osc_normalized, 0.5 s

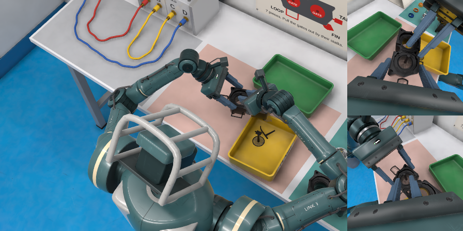R 477 12 160, 26 71 -65, 94 -34 0, 23. L 482 54 126, 18 -68 -71, -97 -25 0, 73. Base. Camera -365 -492 1594, 39 39 -83, 54 -83 -14

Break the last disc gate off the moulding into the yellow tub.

[0.032, 0.145, -0.120, 0.000, 0.000, 0.000, 0.58, 0.000, 0.000, 0.000, 0.000, 0.000, 0.000, -0.16, 0.000, 0.000, 0.000]
